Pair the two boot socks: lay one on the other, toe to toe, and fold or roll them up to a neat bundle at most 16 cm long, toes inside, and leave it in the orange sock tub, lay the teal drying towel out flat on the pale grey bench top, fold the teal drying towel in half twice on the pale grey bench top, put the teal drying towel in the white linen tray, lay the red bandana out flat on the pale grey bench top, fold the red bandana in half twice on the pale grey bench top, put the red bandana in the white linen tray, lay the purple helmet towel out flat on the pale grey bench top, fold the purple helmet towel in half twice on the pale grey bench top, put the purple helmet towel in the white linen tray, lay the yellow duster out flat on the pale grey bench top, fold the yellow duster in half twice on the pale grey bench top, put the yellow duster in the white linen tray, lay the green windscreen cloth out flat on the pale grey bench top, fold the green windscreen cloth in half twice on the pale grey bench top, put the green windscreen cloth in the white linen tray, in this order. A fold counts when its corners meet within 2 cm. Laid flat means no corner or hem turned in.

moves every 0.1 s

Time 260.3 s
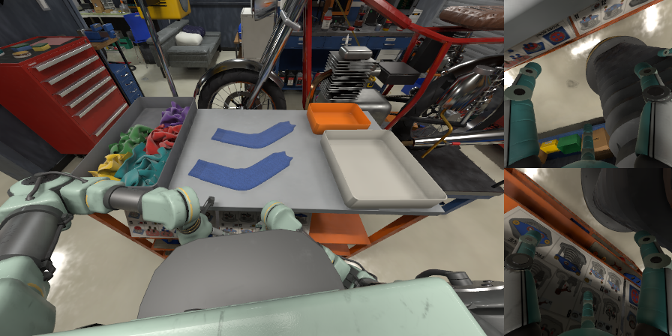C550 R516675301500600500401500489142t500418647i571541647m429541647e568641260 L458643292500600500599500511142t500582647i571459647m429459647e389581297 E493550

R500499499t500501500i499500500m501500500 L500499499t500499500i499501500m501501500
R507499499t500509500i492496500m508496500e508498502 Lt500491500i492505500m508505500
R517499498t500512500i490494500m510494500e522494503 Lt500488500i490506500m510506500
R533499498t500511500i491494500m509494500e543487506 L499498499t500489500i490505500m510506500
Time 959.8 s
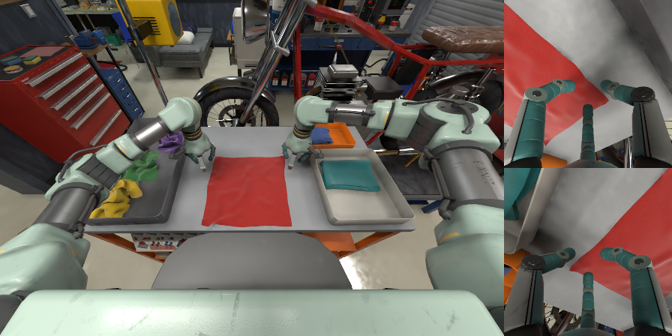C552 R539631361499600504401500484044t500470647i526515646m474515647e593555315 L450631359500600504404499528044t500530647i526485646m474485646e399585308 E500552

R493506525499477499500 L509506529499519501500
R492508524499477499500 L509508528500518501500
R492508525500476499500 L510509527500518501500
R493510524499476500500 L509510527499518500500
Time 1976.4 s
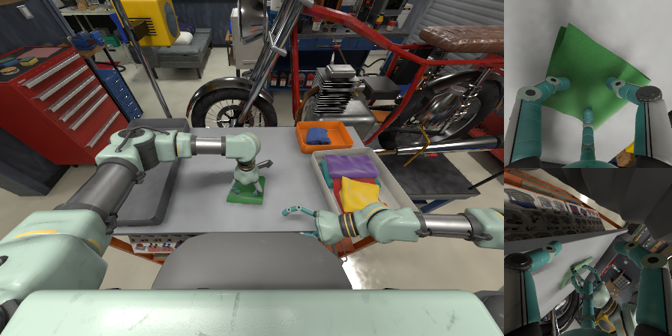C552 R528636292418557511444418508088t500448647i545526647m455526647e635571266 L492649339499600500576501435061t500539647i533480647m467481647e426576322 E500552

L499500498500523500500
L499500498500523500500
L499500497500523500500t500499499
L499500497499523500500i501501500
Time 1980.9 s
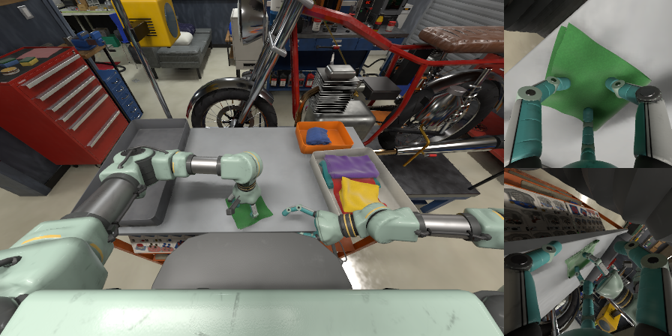C552 R528636292418557511444418508088t500448647i545526647m455526647e635571266 L494650321501600500400501505061t500538647i533481646m467481647e423588317 E500552

L499501486500524500500i502499501e501508497
L499501486500523501500t500500499e501508497
L499501486500522501500m500499500
L499501487500519501500
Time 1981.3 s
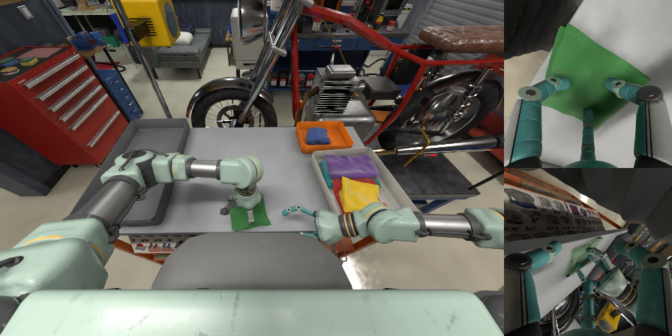C552 R528636292418557511444418508088t500448647i545526647m455526647e635571266 L494649317501600501406500533061t500538646i533481647m467481647e423589316 E500552

L499501489500515500500
L499501493500510500500t500500501
hold
Li503500501
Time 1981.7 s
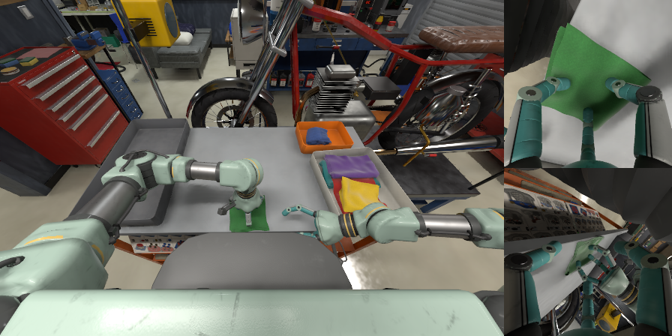C552 R528636292418557511444418508088t500448647i545526647m455526647e635571266 L494650315501600500410501543061t500538647i533481647m467481647e423590316 E500552

Lm500500499
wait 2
L498501496
L498501493500501500500m500500501
L498500488500502500500
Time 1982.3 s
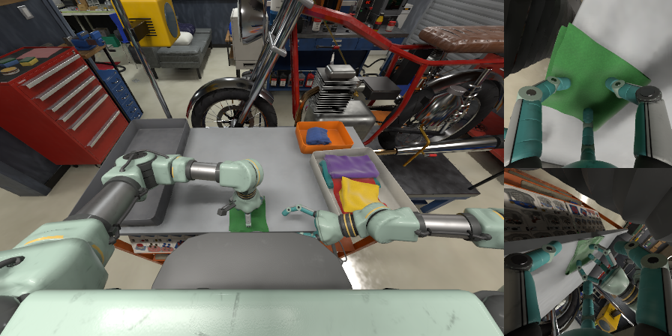C552 R528636292418557511444418508088t500448647i545526647m455526647e635571266 L494650314501600500410501544060t500538647i533481647m467481646e423590316 E500552

L498500485500503500500
L498500483t500500499
L498500483501503500500
L498501485
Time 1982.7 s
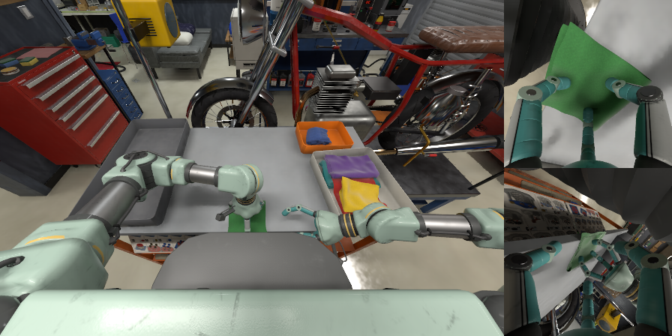C552 R528636292418557511444418508088t500448647i545526647m455526647e635571266 L493649309501600500411501546060t500538646i534481647m467481647e423590316 E500552

L498501488500502500500
L499501492t500500501
Li502498501
Lm499499500
Li502498500
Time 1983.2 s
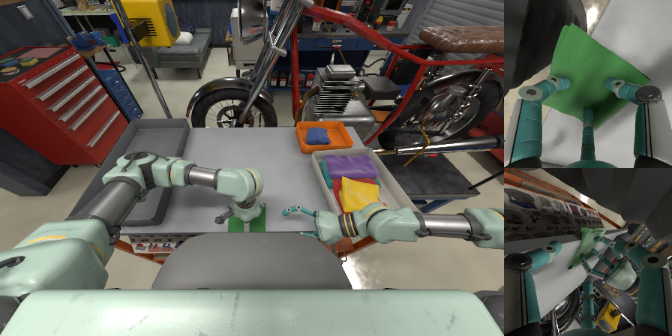C552 R528636292418557511444418508088t500448647i545526647m455526647e635571266 L493650307501600500412501548061t500538647i534481647m467481647e423590316 E500552

hold
Li502498500
L499500498
L499497498
L499494498
L499492498i501499501
L499491499i499500500
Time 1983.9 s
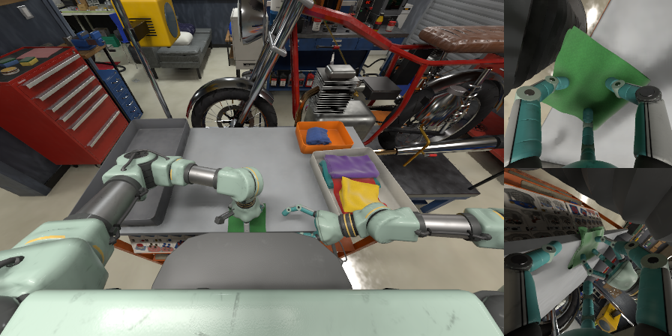C552 R528636292418557511444418508088t500448647i545526647m455526647e635571266 L493648307501600500412501548063t500538647i535480647m466481647e423589316 E500552

L499493499i498501500
L499495499
hold
hold
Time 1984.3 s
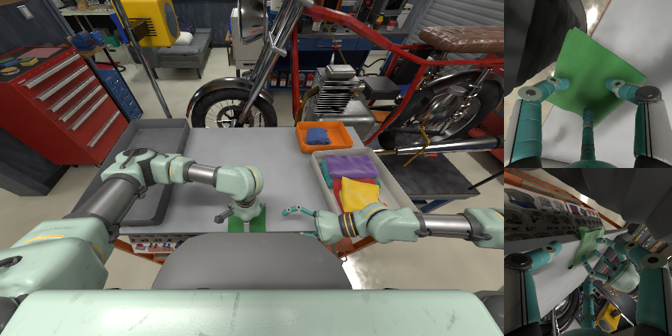C552 R528636292418557511444418508088t500448647i545526647m455526647e635571266 L493647307501600500412501548061t500538647i534480647m466480647e423588317 E500552

hold
R497503499500503501500 L499490499t500505500i504498500m496498500e501496502
R496507499500506503500 L499482499t500513500i511494500m489494500
R495509499501508504500 L497477500499496495500t500513500i511494500m489494500
R496508499501508504500 L494478500497491491500
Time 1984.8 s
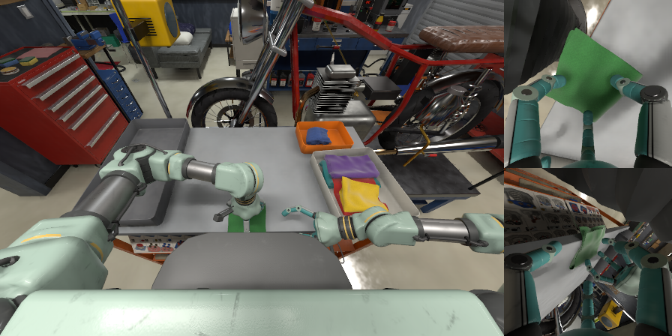C552 R527638293418555514446416510088t500448647i545526647m455526647e635574264 L493643306501600500412501547080t500549647i541476647m459476647e423585318 E500552

R497505499501506503500 L488481500496487487500
R498504499501505503500 L483484499495485485500
R498503499501505503500 L478486498495484484500
R498503498501505503500 L474488498495484483500
